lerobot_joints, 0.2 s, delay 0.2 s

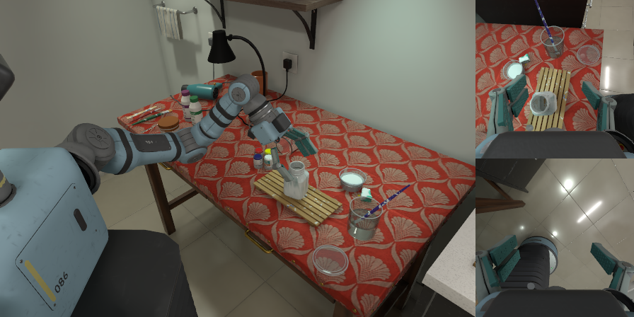R joints 70 0 45 0 -115 0, 552 -212 67, 0 0 -100, 0 -100 0, 120. L joints 40 47 104 64 -101 -17, 489 343 155, 57 -26 -78, -54 -83 -12, 96. Torso joints 189. Camera 417 -304 651, -10 80 -59, 99 7 -7
{"right_j1.pos": 69.6, "right_j2.pos": 0.0, "right_j3.pos": 45.4, "right_j4.pos": -0.1, "right_j5.pos": -115.1, "right_j6.pos": 0.0, "right_grip.pos": 100, "left_j1.pos": 40.5, "left_j2.pos": 46.9, "left_j3.pos": 104.2, "left_j4.pos": 63.6, "left_j5.pos": -100.7, "left_j6.pos": -16.8, "left_grip.pos": 80, "t1.pos": 188.9}

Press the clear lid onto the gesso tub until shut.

{"right_j1.pos": 69.6, "right_j2.pos": 0.0, "right_j3.pos": 45.5, "right_j4.pos": 0.0, "right_j5.pos": -115.1, "right_j6.pos": 0.0, "right_grip.pos": 100, "left_j1.pos": 42.0, "left_j2.pos": 24.5, "left_j3.pos": 105.7, "left_j4.pos": 44.4, "left_j5.pos": -105.9, "left_j6.pos": -24.6, "left_grip.pos": 80, "t1.pos": 188.9}
